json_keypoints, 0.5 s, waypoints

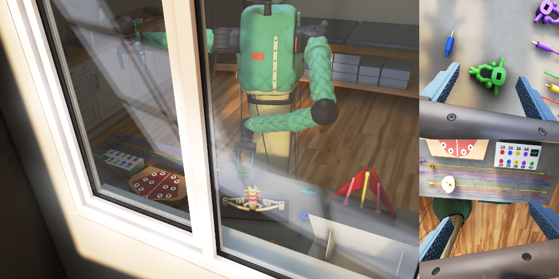R 444 -640 1391, 0 0 -100, 0 -100 0, 110. L 461 -97 848, 51 -6 -86, -13 -99 0, 83. Base. Camera 2169 185 2097, -82 -22 -53, -22 97 -7
{"right": {"points": [444.2, -640.6, 1510.7, 443.9, -575.5, 1390.8, 443.9, -705.5, 1390.7]}, "left": {"points": [400.0, -88.8, 951.1, 453.8, -147.5, 847.6, 467.5, -45.6, 848.0]}, "base": [0.0, 0.0, 0.000]}

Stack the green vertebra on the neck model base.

{"right": {"points": [443.7, -640.7, 1510.7, 443.6, -575.6, 1390.7, 443.5, -705.6, 1390.7]}, "left": {"points": [409.9, -90.8, 899.4, 464.7, -149.6, 796.5, 478.5, -47.7, 797.0]}, "base": [0.0, -0.1, 0.000]}
